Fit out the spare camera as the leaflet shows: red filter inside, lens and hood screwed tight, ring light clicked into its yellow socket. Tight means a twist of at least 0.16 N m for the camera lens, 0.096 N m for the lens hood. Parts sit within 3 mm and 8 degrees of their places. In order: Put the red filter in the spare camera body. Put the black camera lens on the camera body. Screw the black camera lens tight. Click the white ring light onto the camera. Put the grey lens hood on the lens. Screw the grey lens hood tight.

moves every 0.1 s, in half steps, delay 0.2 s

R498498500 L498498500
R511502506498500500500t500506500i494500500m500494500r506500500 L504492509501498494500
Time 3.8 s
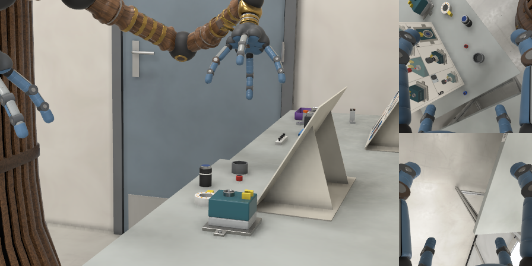C512 R403567573528596498562480424195t500390679i609500679m500609679r391500679e463479637 L535558748492583445402504520195t500610679i610500679m500390679r390500679e484543864

R533508514492502502500t500512500i489500500m500489500r511500500 L513482522505496485500
R556514525486502501500i489500500m500489500r511500500 L522472536509492474500
R572518534480502500500t500509500i489500500m500489500r511500500 L526468546512488461500
R582518543471500500500t500506500i489500500m500489500r511500500e548500637 L526466550517486452500
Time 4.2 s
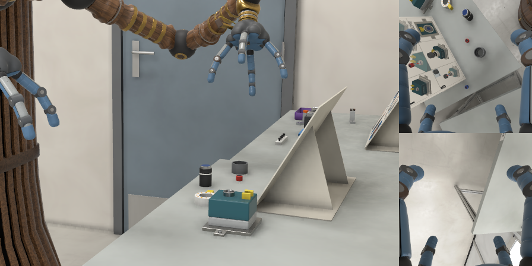C512 R409569575528596494561478424182t500399679i601500679m500601679r399500679e466480641 L538556751500585447402512518195t500610679i610500679m500390679r390500679e484541866

R586520550465494497500t500505500i489500500m500489500r511500500e544504654 L524468548520484447500
R588522553463488497500t500505500i489500500m500489500r511500500 L524468546521484445500
R589526555463482497500t500507500i489500500m500489500r511500500 L524468548523482442500e485482526
R590526561464478495500t500508500i489500500m500489500r511500500 L523468551525482444500e485486526
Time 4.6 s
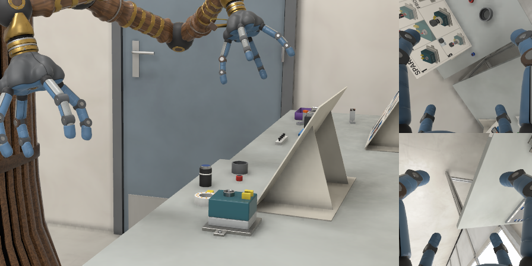C512 R428574584529592473563461433161t500407679i588500679m500588679r412500679e476481669 L546549762538584461412545512195t500610679i610500679m500390679r390500679e480535875

R587526568469472496500t500508500i489500500m500489500r511500500 L521470551525484450500e486486523
R584524573475468497500t500508500i489500500m500489500r511500500 L518476549521488461500
R583524577484464499500t500509500i489500500m500489500r511500500 L513490542512492479500
R581524579491462504500t500509500i488500500m500488500r512500500 L508502529507496494500
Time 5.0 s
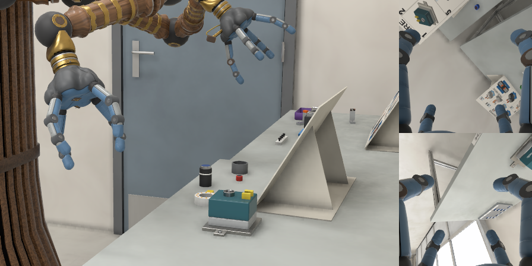C512 R449579598538582458573445458139t500417679i575500679m500575679r425500679e478491706 L553542775572567481434574514195t500610679i610500679m500390679r390500679e476530881

R578522580493460506500t500509500i488500500m500488500r512500500 L503502514
R576520581493458506500t500509500i488500500m500488500r512500500 L498500500500498500500
R572520583493458506500t500511500i487500500m500487500r512500500
R571518588491458504500t500512500i487500500m500487500r513500500
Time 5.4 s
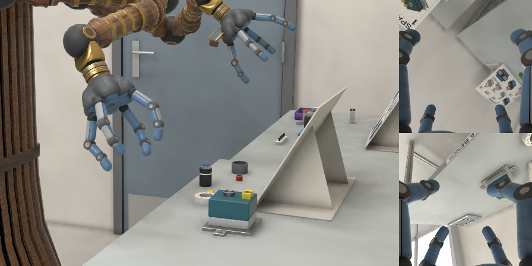C512 R467584616547580464583445486114t500428679i562500679m500562679r438500679e472498732 L555542781576564486438577515195t500610679i610500679m500390679r390500679e473529885

R569518590491456504500t500512500i487500500m500487500r513500500
R565518591489458504500t500513500i487500500m500487500r513500500e445530581
R565516591489458504500t500513500i487500500m500487500r513500500e444528575
R565514591490458502500t500513499i487500499m500487499r513500499e448524564
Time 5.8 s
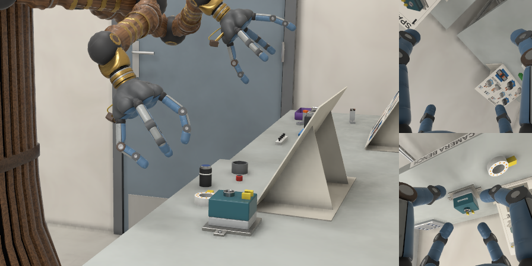C512 R484588637554580474584449518085t500442679i547500679m500547679r453500679e462503751 L555542781576564486438577514195t500610679i610500679m500390679r390500679e473529885

R563516591490460502500t500513499i488500499m500488499r512500499e447522560
R564516593491462504500t500513500i494500500m500494500r506500500e448518554
R564512595494464509500t500512500i496500500m500496500r505500500
R564510595498466519500i499500500m500499500r501500500
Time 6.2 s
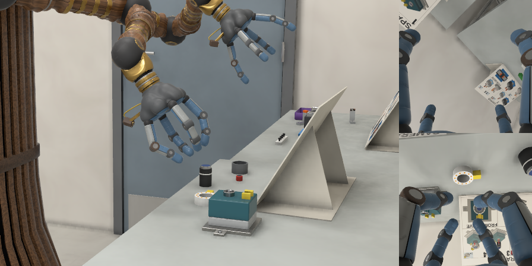C512 R499592658558580485575455548054t500458679i532500679m500532679r467500679e449509767 L555542780576564486438577515195t500610679i610500679m500390679r390500679e474529885

R564510593500468533500t500507496i486500494m500486494r515500494
R563508589501472543500t500502500i499500500m500499500r501500500e502470502
R563508589499474547500t500505498i492500497m500492497r508500497e511484492
R561508588500478549500t500511496i486500493m500486493r514500493e521490482
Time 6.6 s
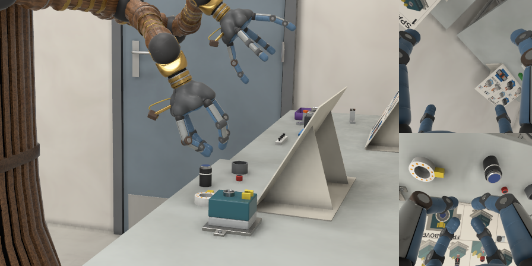C512 R514595680543590497568470567036t500470677i525500677m500525677r475500677e443505774 L555542781576564486438577514195t500610679i610500679m500390679r390500679e474529884

R555504581501488545500t500500502i504500502m500504502r496500502e529498472
R549504572501496536500t500497503
R536506558501498524500
R524502540500500512500r494500502
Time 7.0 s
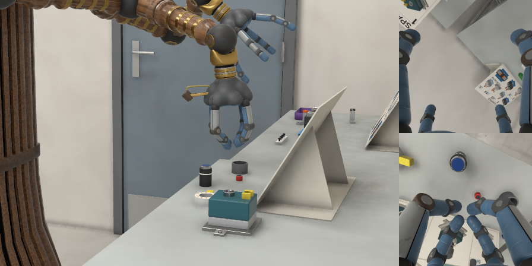C512 R526597700510600500565494576026t500475677i520500675m500520675r480500675e446503771 L555542781576564486438577514195t500610679i610500679m500390679r390500679e474529884

R510500520501500506500
R501500506i501500500
hold
hold
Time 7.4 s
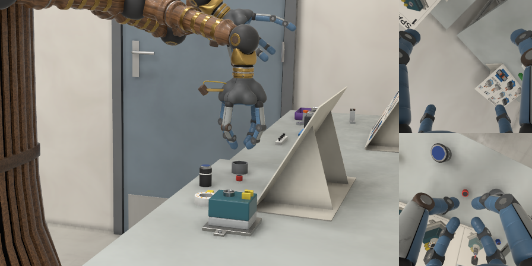C512 R531598707499600499565501576038t500471679i529500679m500529679r471500679e449503768 L555542781576564486438577514195t500610679i610500679m500390679r390500679e474529884

hold
hold
R496496499 L495496497
R495496497
L495496497
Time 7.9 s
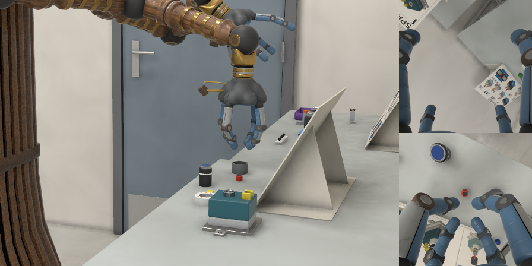C512 R531598707500600500565500576038t500471679i529500679m500529679r471500679e449503767 L555542781576564486438577514195t500610679i610500679m500390679r390500679e474529885

hold
hold
R498520498
R496544499
R495560497
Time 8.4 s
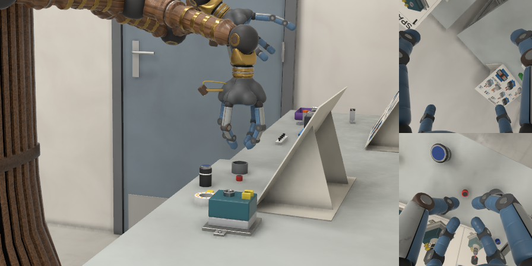C512 R531598707500600500565500576038t500471679i529500679m500529679r471500679e449503768 L554542780576564486438577514195t500610679i610500679m500390679r390500679e474529884

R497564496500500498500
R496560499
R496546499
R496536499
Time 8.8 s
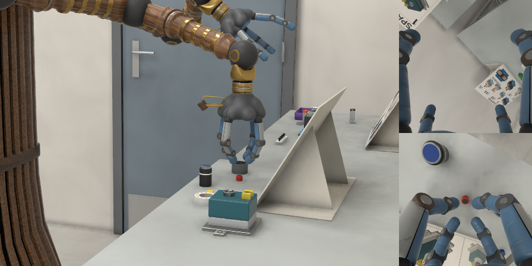C512 R531611707499600500565500576038t500471679i529500679m500529679r471500679e450510766 L554542780576564486438577514195t500610679i610500679m500390679r390500679e474529884

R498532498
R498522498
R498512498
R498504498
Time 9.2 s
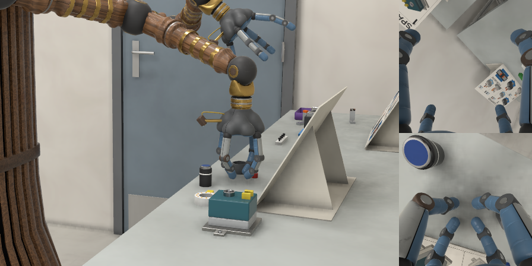C512 R530620707500600500565500576038t500471679i529500679m500529679r471500679e450515764 L554542780576564486438577514195t500610679i610500679m500390679r390500679e474529884

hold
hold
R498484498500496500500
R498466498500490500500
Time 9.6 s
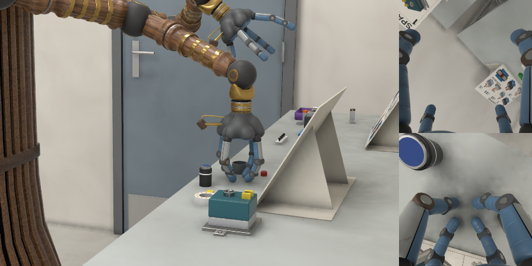C512 R530622707500600500565500576038t500471679i529500679m500529679r471500679e450516764 L554542780576564486438577514195t500610679i610500679m500390679r390500679e474529884

R498452498502480500500
R498450498502470500500
R498460498500466500500
R498474498500466500500
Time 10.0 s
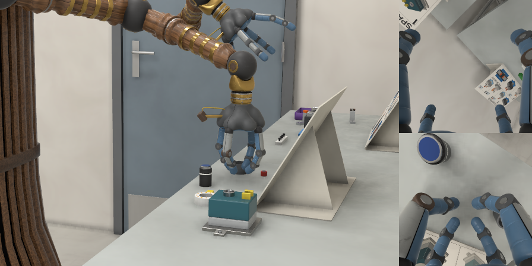C512 R531614707500600501555499583038t500471679i529500679m500529679r471500679e450512765 L554542780576564486438577514195t500610679i610500679m500390679r390500679e474529884

R498486498500480500500e498508500
R498494498500494500500e500510498
Re503506495
hold
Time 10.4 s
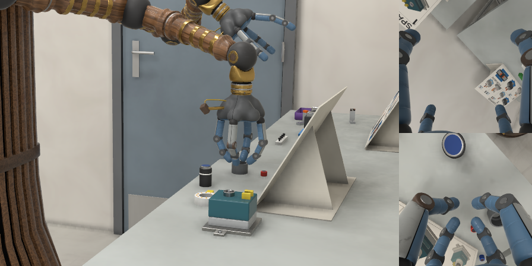C512 R530610707500600500538500592038t500471679i529500679m500529679r471500679e449510766 L554542780576564486438577514195t500610679i610500679m500390679r390500679e474529884

R498496498
R498476500
R498456500500498500500
R512446508500484500500
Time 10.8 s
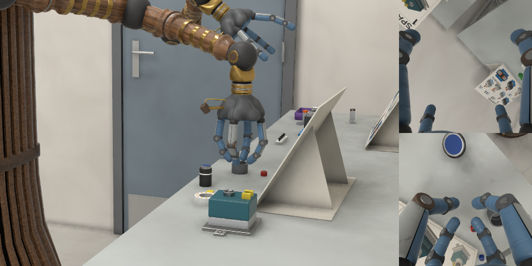C512 R531609707500600500538500592038t500471679i529500679m500529679r471500679e449510766 L554542780576564486438577514195t500610679i610500679m500390679r390500679e474529884

R528452517500468500500
R546490525500448500500
R557528531498432500500
R558536533500432500500
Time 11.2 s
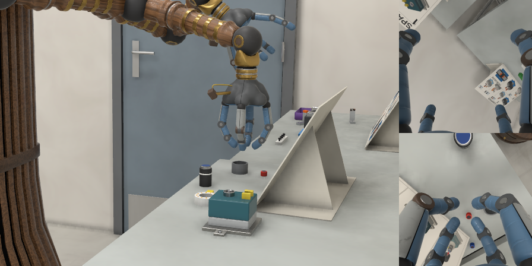C512 R535599710500600500521500598038t500471679i529500679m500529679r471500679e450505767 L554542780576564486438577514195t500610679i610500679m500390679r390500679e474529884

R550526535502442500500
R533522534502458498500
R519520531502472498500
R506512519500486498500
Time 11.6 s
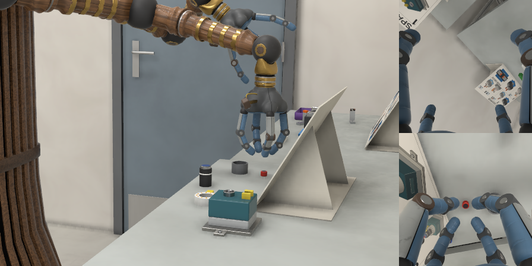C512 R548606718499600500474500596038t500471679i529500679m500529679r471500679e455510760 L555542780576564486438577515195t500610679i610500679m500390679r390500679e474529884

hold
R498500498502500498500
hold
hold
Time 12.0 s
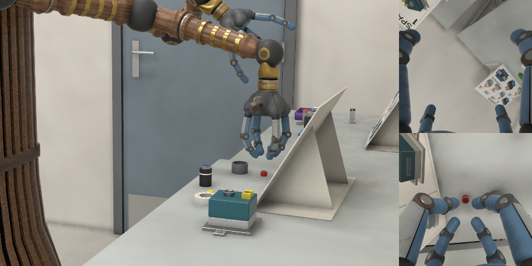C512 R549608721499600499465500594038t500471679i529500679m500529679r471500679e455512759 L554542780576564486438577514195t500610679i610500679m500390679r390500679e474529884

R496516499
R496534499
R496538499500500498500
R496534499
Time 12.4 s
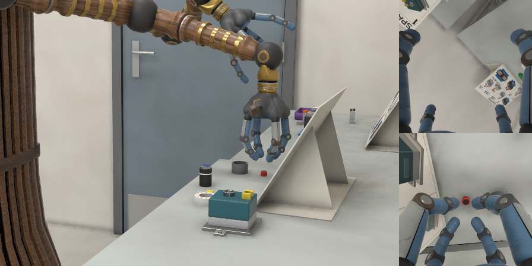C512 R549611721500600500465500594038t500471679i529500679m500529679r471500679e455512759 L554542780576564486438577515195t500610679i610500679m500390679r390500679e474529884

R496534499
R496530499
R498522498
R497512496
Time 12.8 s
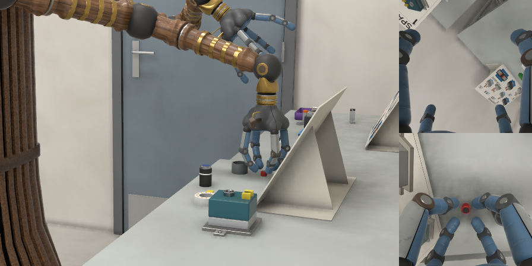C512 R549619721500600500465500594038t500471679i529500679m500529679r471500679e455517757 L554542780576564486438577514195t500610679i610500679m500390679r390500679e474529884

R498504498
hold
hold
Rm500501500
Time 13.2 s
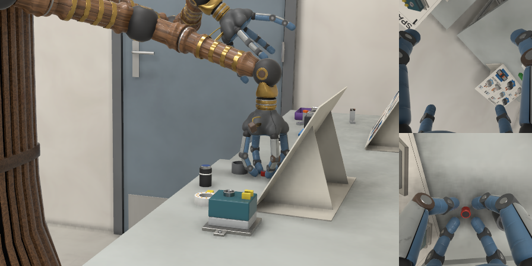C512 R549622721500600500465500594038t500471679i529500679m500529679r471500679e455519756 L554542780576564486438577514195t500610679i610500679m500390679r390500679e474529884

Rt500503500i497500500m500498500r503500500
Rt500509500i492500500m500492500r508500500
Rt500512500i488500500m500488500r512500500
Rt500512500i488500500m500488500r512500500
Rt500501499i496500499m500496499r504500499
Rt500505497i493500496m500493496r507500496
